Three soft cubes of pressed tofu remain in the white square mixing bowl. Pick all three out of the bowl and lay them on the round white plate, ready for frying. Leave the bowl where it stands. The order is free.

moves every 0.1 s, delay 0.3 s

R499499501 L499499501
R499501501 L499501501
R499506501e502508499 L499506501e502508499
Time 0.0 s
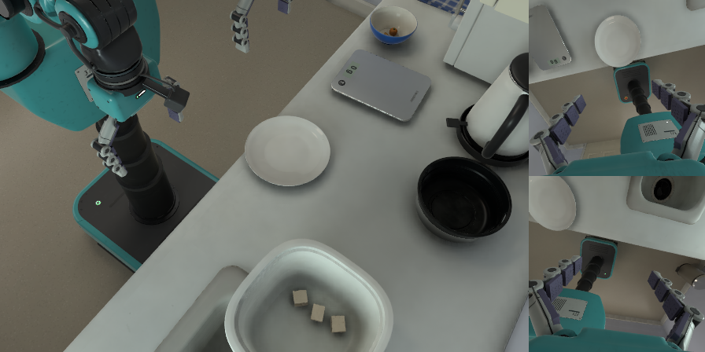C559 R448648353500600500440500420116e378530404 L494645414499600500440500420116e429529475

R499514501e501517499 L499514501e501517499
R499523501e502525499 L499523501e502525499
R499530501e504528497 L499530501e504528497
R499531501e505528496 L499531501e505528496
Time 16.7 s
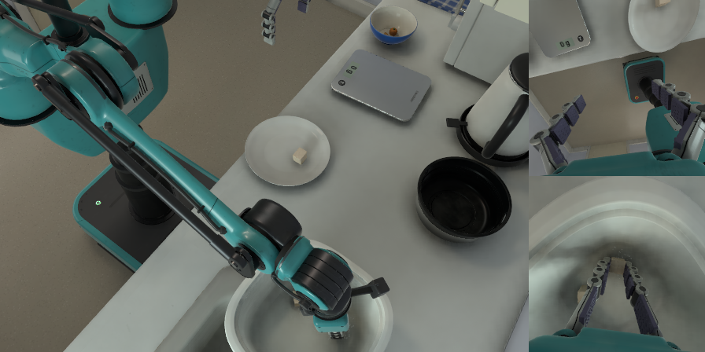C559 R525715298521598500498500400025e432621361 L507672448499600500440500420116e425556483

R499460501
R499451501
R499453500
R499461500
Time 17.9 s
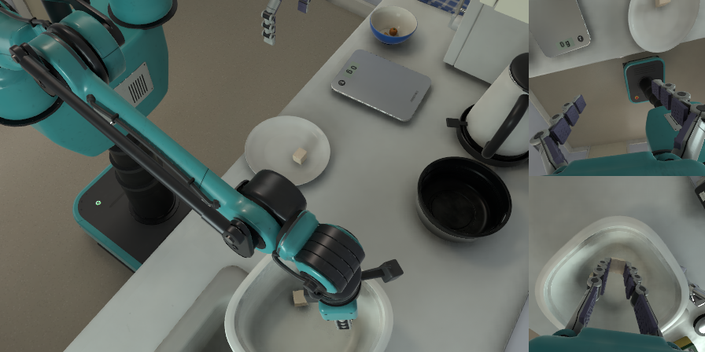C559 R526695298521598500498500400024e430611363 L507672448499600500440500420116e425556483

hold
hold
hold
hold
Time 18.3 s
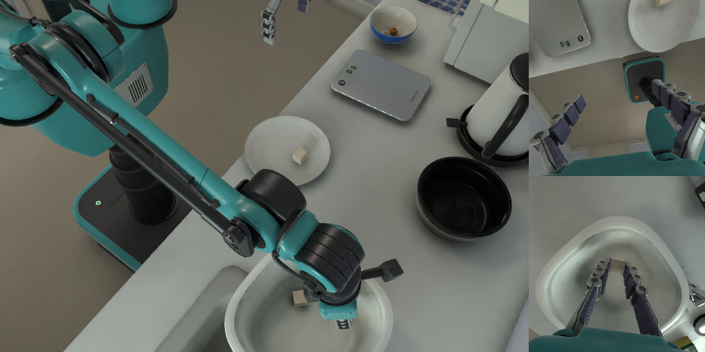C559 R526695298521598500498500400024e430611363 L507672448499600500440500420116e425556483

R498489502
R497480507500501500500
R495470520500503500500
R492466535500505500500
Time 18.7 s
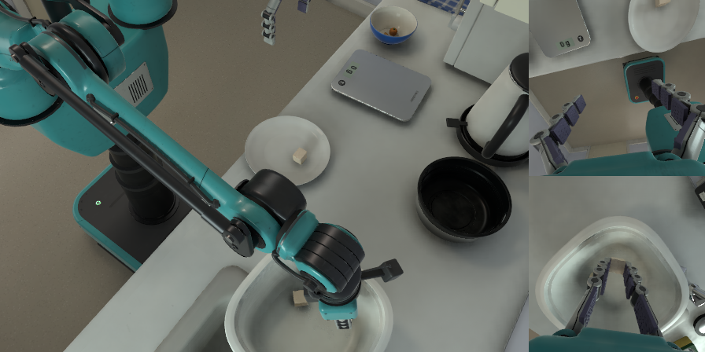C559 R526695298521598500498500400024e430611363 L507672448499600500440500420116e425556483

R489470550500508501500
R487478560500510501500
R486487565500511501500
R485493566500512501500
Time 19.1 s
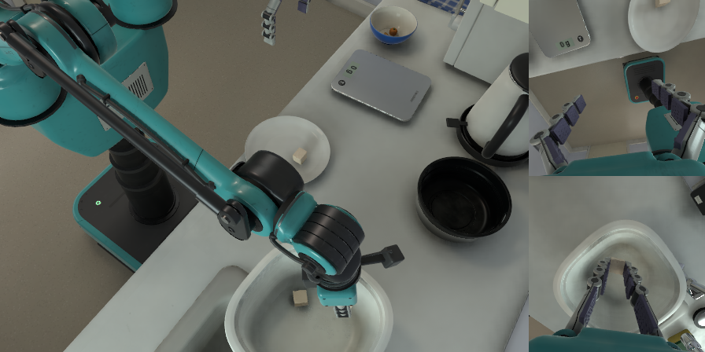C559 R524687303521598499495500400024e427603367 L507672448499600500440500420116e425556483

R485498567501512501500
R484502566501513501500
R485506567501513500500
R485508566500513500500
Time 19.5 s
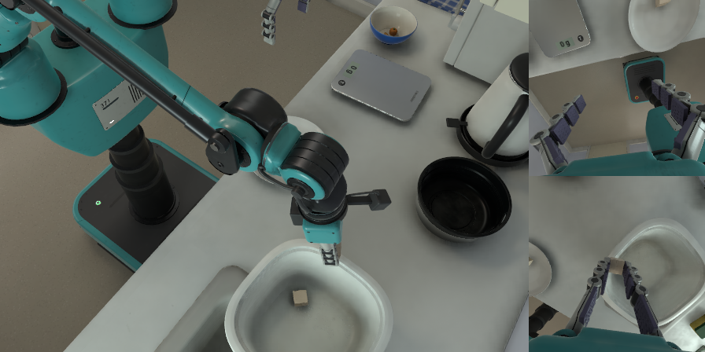C559 R521682324520598496483499401024e422586379 L507672448499600500440500420116e425556482

R485510566500513500500
R485512565500513501500
R485515564501513501500
R485518563501513500500
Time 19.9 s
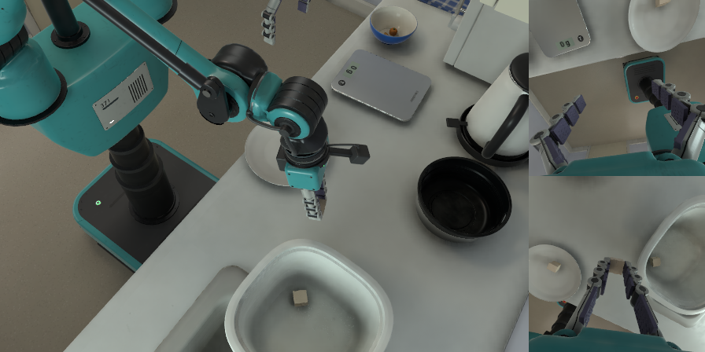C559 R516684346519598493468500405024e418577390 L507672448499600500440500420116e425556482

R485520563501512500500
R486523562500511500500
R486527560500510500500
R487532556500509500500
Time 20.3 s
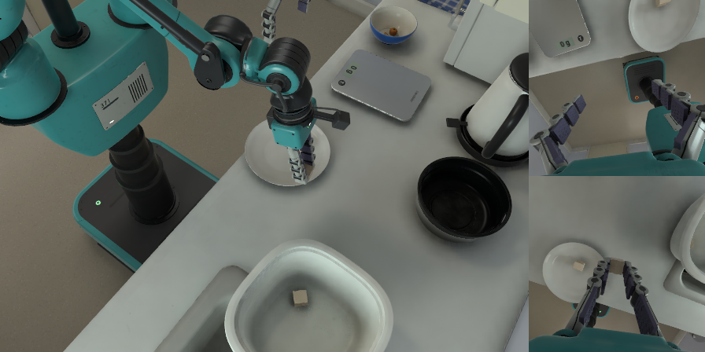C559 R512689368518598490454499411024e416573399 L507672448499600500440500420116e425556482

R488537549501507500500
R490541539
R493538525
R496532513
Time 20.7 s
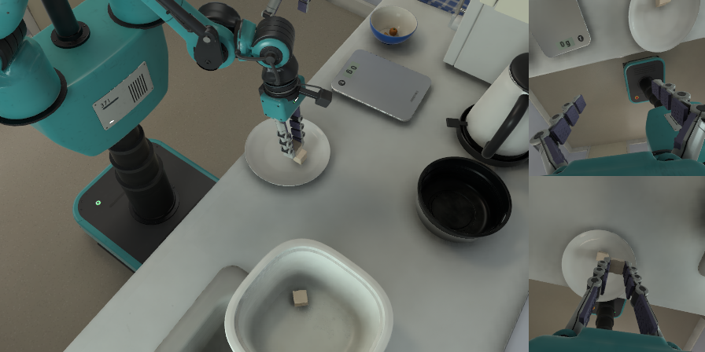C559 R508698388517598487443499418024e418574407 L507672449499600500440500420116e425556482

R498522504
R498514501
R498507500
R499502500500500500517
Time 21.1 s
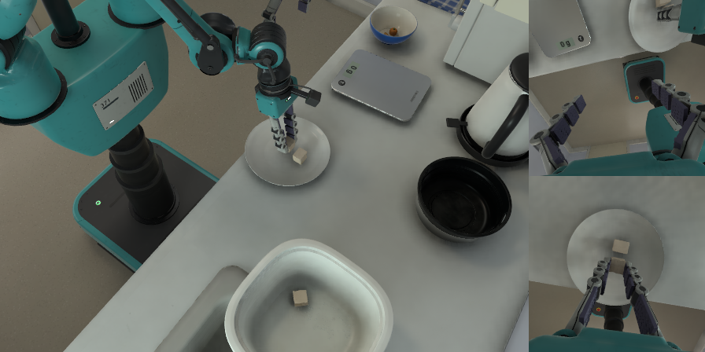C559 R506712399517598487440500420024e426580411 L507672449499600500440500420116e425556482

hold
hold
hold
hold
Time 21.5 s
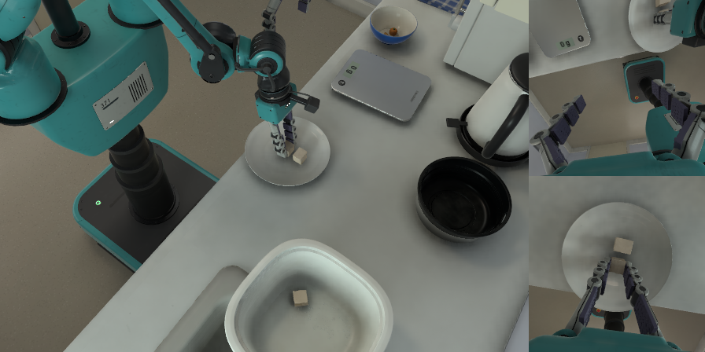C559 R506716399516598488440500420024e428582411 L507672448499600500440500420116e425556482

hold
R498488500
R498478497
R499466484501502500500
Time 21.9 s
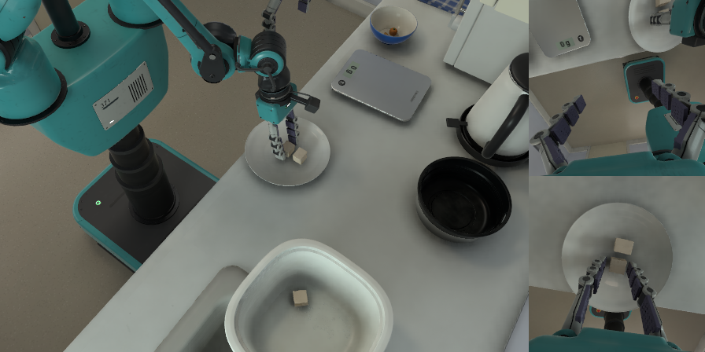C559 R506716399516598487440500420041e428583411 L507672449499600500440500420116e425556482

R500461469502505500500
R502460453503510500500
R502461444504513501500
R503464439504516501500
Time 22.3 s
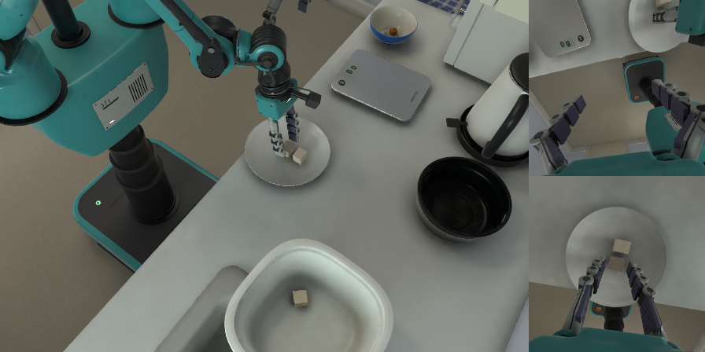C559 R506710398516598488440500420042e425579410 L507672449499600500440500420116e425556482

R502466438505517502500
R502468437505519502500
R502469436505520502500
R502472434504521502500
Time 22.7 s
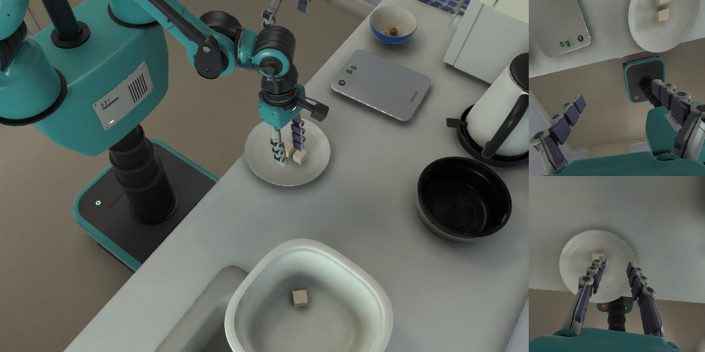C559 R507698381514599490430502428042e418575403 L507672448499600500440500420116e425556482

R502475434504521502500
R503478433504521502500
R503482432503520503500
R503488431503520503500
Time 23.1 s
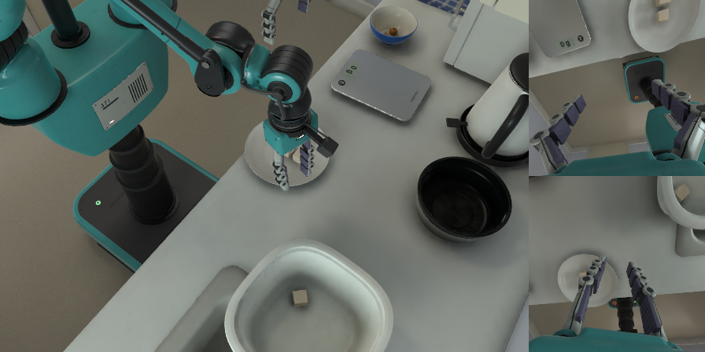C559 R508688360509599494416504446042e417575395 L507672448499600500440500420116e425556482

R502495431503519503500
R502507434502518503500
R502519438502516502500
R502534450501513502500
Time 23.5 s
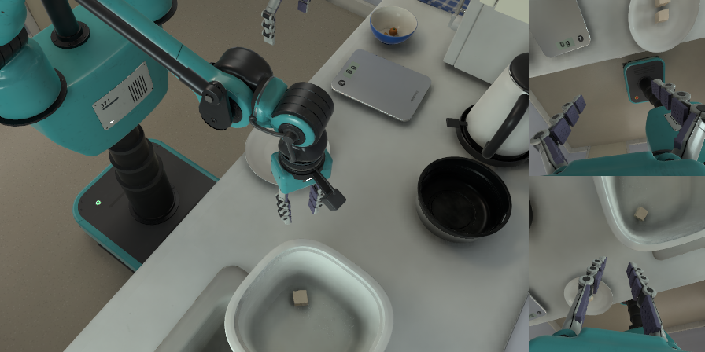C559 R509682337504600497405503468042e419580385 L507672448499600500440500420116e425556482

R501544463501510501500
R500543480
R499535491
R499520498
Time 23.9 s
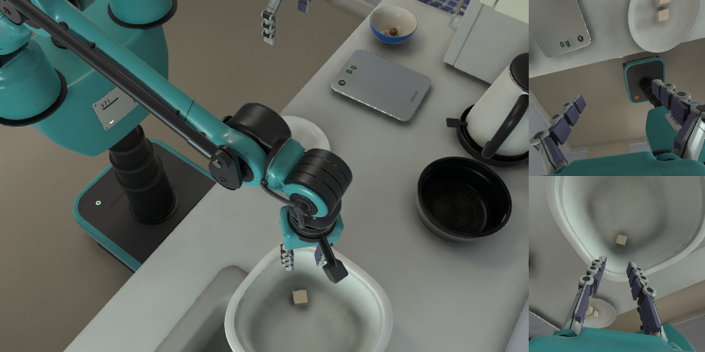C559 R510687316501600500401501487042e425593373 L507672448499600500440500420116e425556483

hold
R499501500
hold
hold
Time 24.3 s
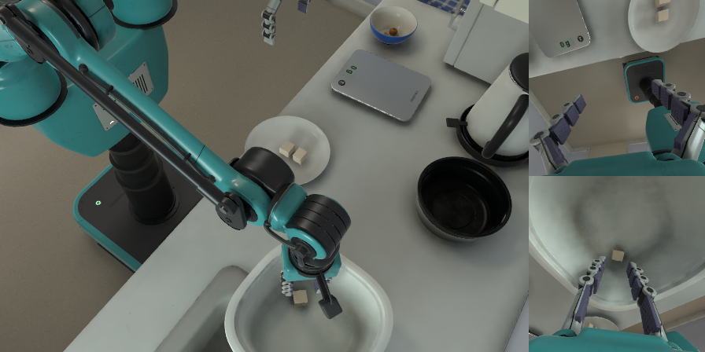C559 R510700310500600500400500492042e428602369 L507672448499600500440500420116e425556483

R499506500
R498513500500501500500
R498520500
R498522500500502500500
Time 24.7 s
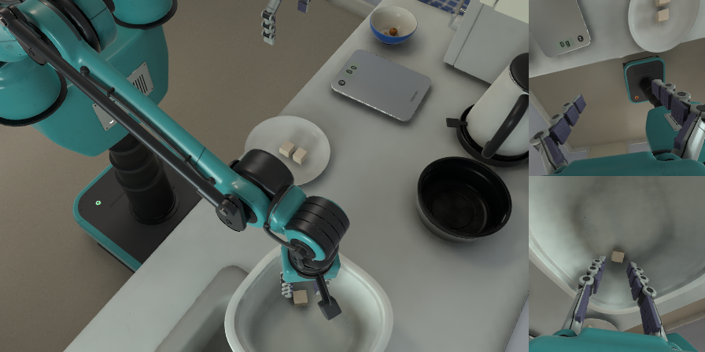C559 R510701310500600500400500492042e428602369 L507672448499600500440500420116e425556483

R499522501
R499521501
R499517501
R499513500
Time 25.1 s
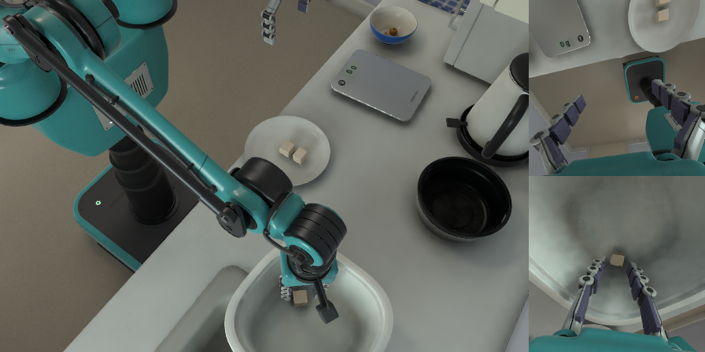C559 R510707310500600500400500493041e429605368 L507672448499600500440500420116e425556483

R499507500
R499503500
hold
R499498501500500500480
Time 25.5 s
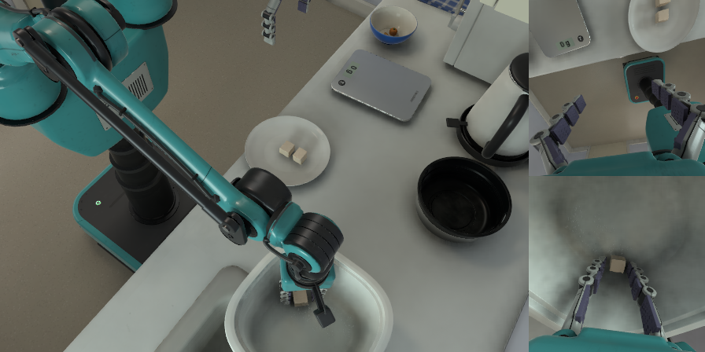C559 R510713310500600500400500493042e431608367 L507672448499600500440500420116e425556483

R499498501
hold
hold
hold
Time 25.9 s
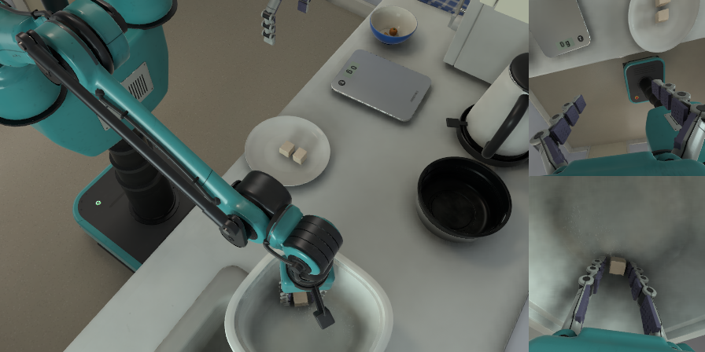C559 R510714310500600500400500493042e431609366 L507672448499600500440500420116e425556483

hold
hold
hold
R499488500
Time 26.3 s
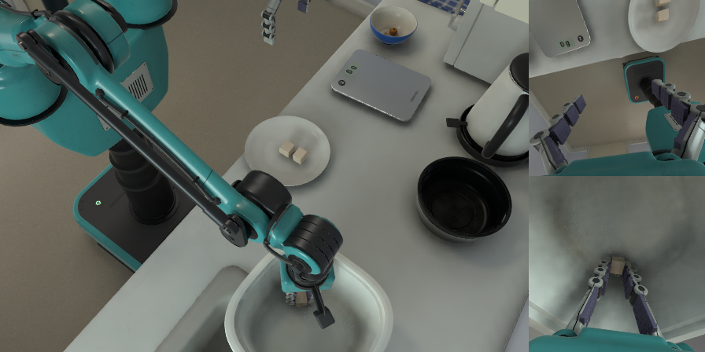C559 R510714310500600500400500493022e431609367 L507672448499600500440500420116e425556483

R499476500
R499460500
R499452501
R499453501
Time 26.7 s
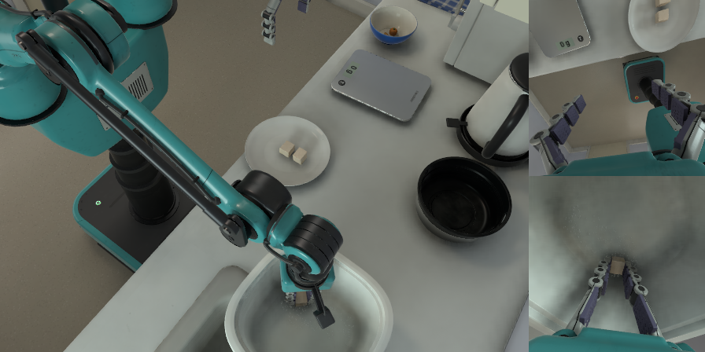C559 R510714310500600500400500493022e431609367 L507672448499600500440500420116e425556483

R499461501
R499476500
R499487500
hold
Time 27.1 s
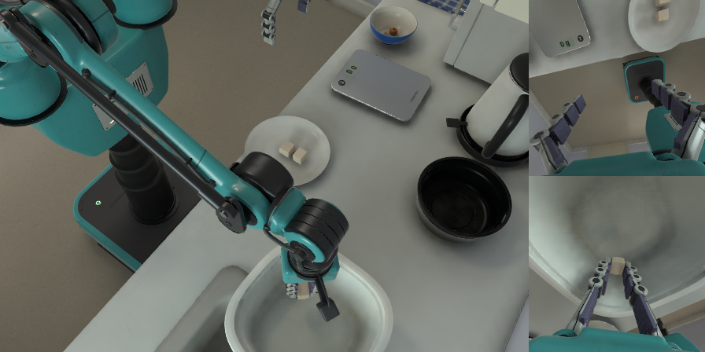C559 R510700310500600500400500493022e428602369 L507672448499600500440500420116e425556483

hold
hold
hold
hold
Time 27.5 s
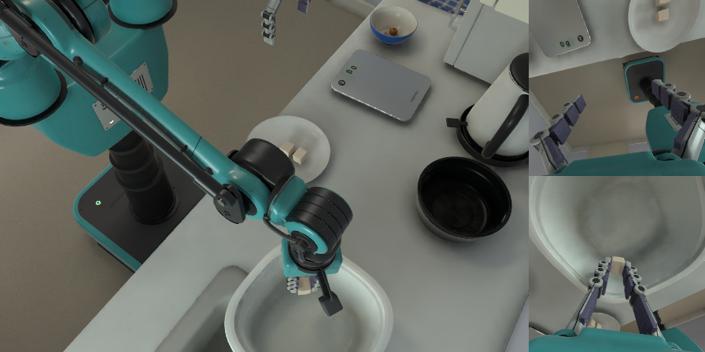C559 R510694310500600500400500493022e427599369 L507672448499600500440500420116e425556482

hold
hold
hold
hold
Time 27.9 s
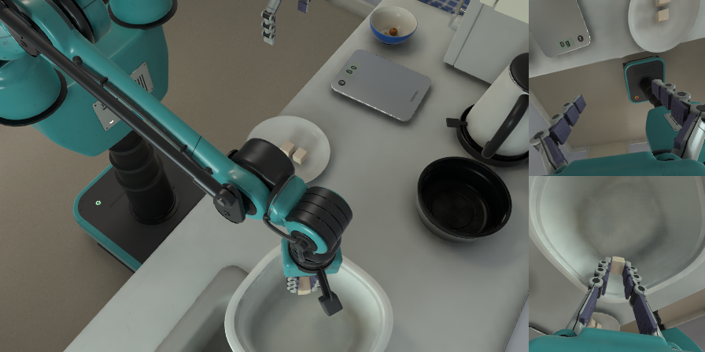C559 R510694310500600500400500493022e427599369 L507672448499600500440500420116e425556483

hold
hold
hold
hold
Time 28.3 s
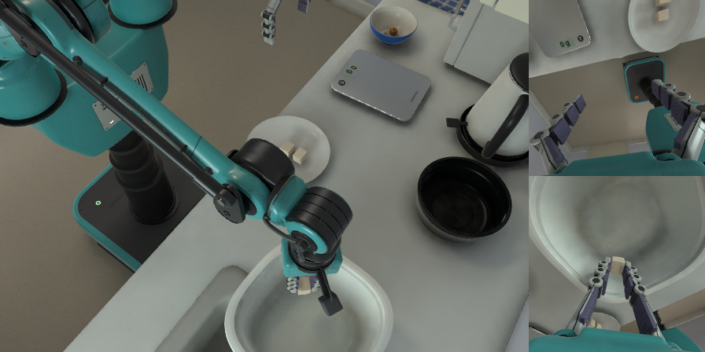C559 R510694310500600500400500493022e427599369 L507672448499600500440500420116e425556483

hold
R498489503500499500500
R498480507500498500500
R496471521500495500500
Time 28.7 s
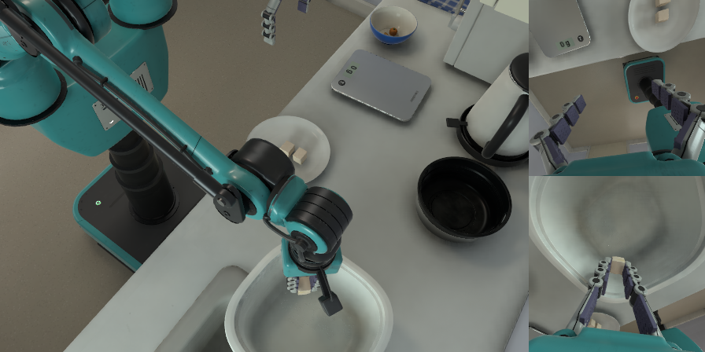C559 R510694310500600500400500493022e427599369 L507672448499600500440500420116e425556483

R495469536500491500500
R493474552500487500500
R492482561500485500500
R491492566500483500500
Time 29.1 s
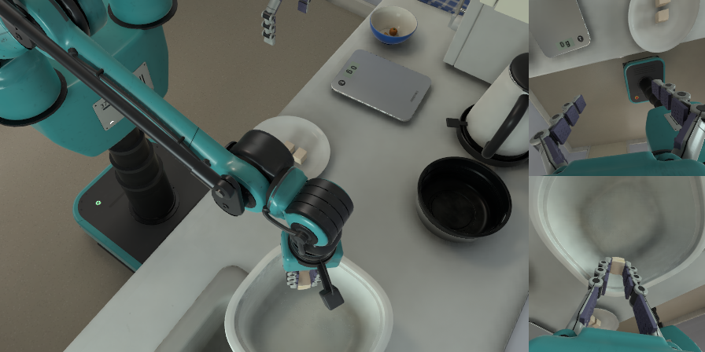C559 R509690312500600500400500491022e426596371 L507672448499600500440500420116e425556483

R491499567500482500500
R490505567500480500500
R491508567501479500500
R490511566501479501500
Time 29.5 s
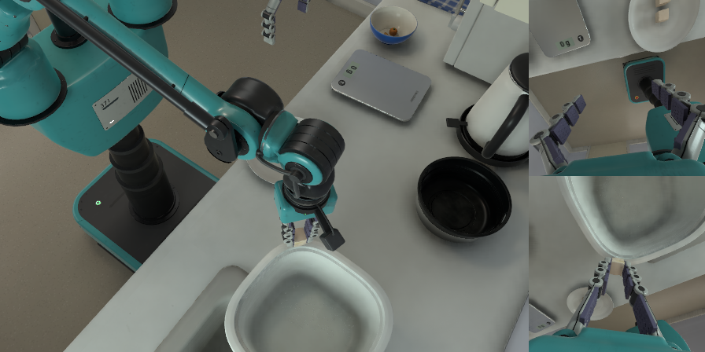C559 R508683331500600500403500475022e421584381 L507672448499600500440500420116e425556482

R491514566501479501500
R491517565501480501500
R491519565501480500500
R490520564501481500500
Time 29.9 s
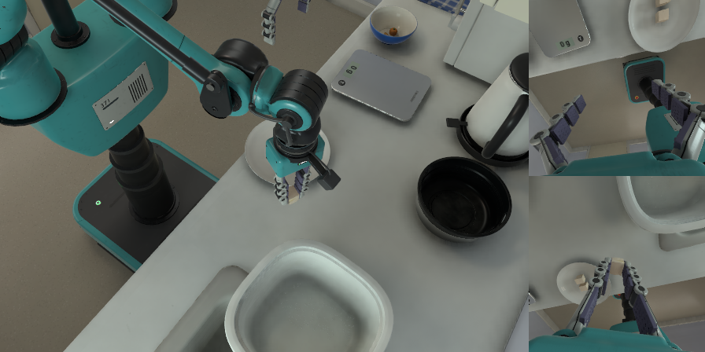C559 R505686354500600499412500453022e418577391 L507672448499600500440500420116e425556482

R490522563500481500500
R491525561500483500500
R492529559501485500500
R493534553501489500500
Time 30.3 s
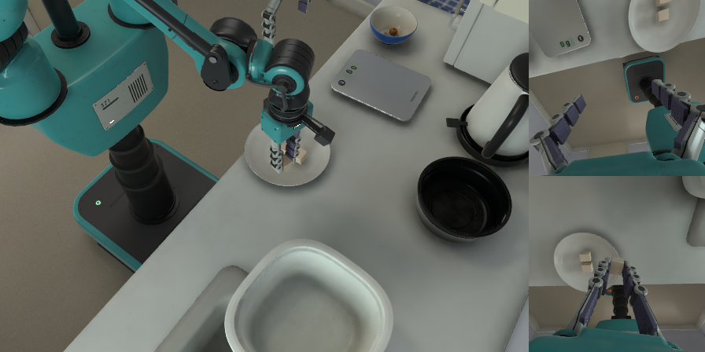C559 R503692375500600500425500434022e418575399 L507672448499600500440500420116e425556482

R493537545501493500500
R494535530
R496529516
R498521505
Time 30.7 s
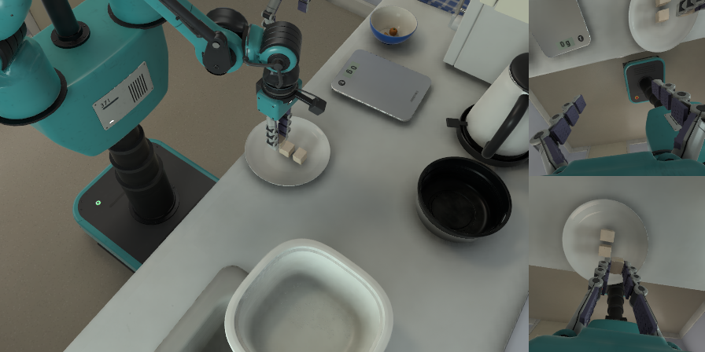C559 R501702395500600499438500422022e422577406 L507672449499600500440500420116e425556482

R499514501
R499507500
R498502500500500500517
hold
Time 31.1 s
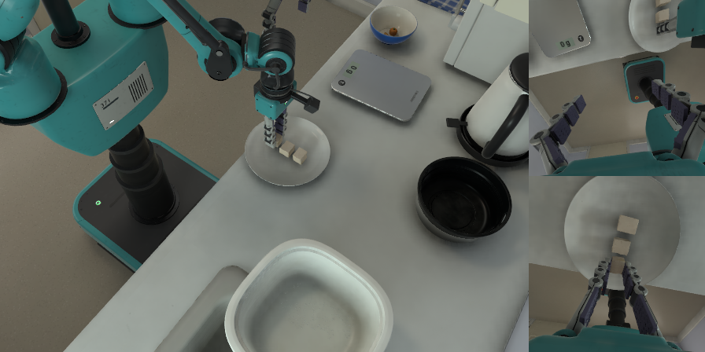C559 R500714403500600500440500420022e428582409 L507672449499600500440500420116e425556482

hold
hold
hold
hold
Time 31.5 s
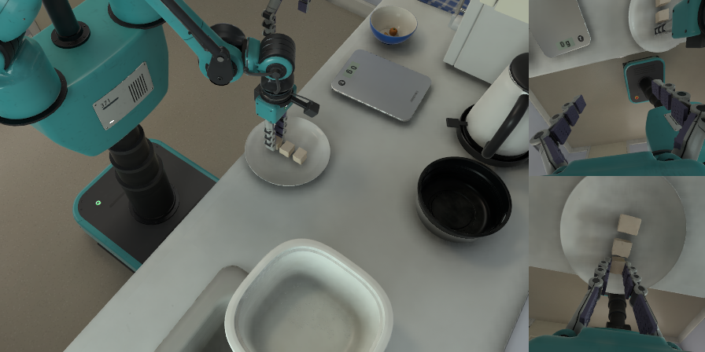C559 R500716403500600500440500420022e429583409 L507672449499600500440500420116e425556482

hold
hold
R499491500
R499483500
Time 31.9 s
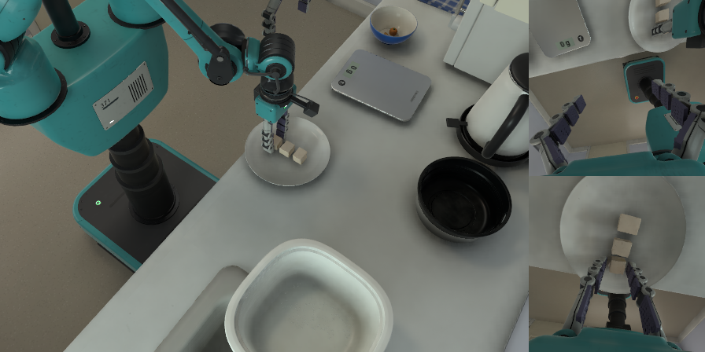C559 R500716403500600500440500420039e429583409 L507672448499600500440500420116e425556482

R497471500
R495462500500500500540
R491456500500500500540
R487454500500500500540
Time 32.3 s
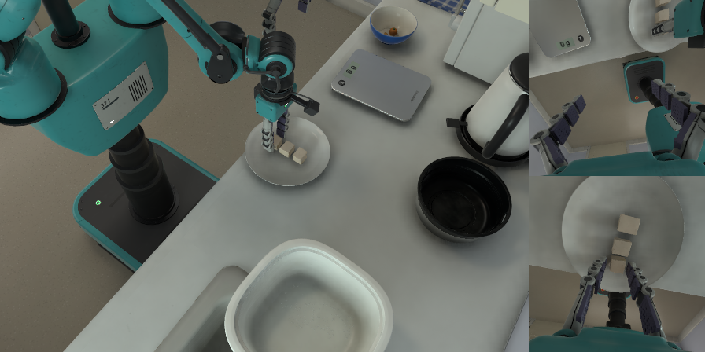C559 R500714403500600500440500420039e428582409 L507672448499600500440500420116e425556482

R481457501500500500540
R478461501500500500540
R478469501500500500536
R481477501
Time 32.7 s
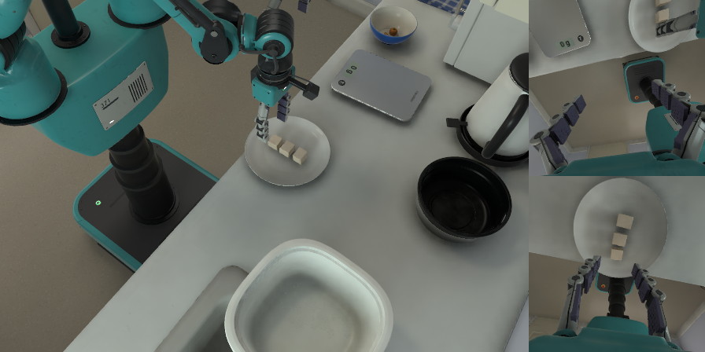C559 R498701404500600500440500420074e419574410 L507672448499600500440500420116e425556482

R488486501
R493493500
R497497500
hold
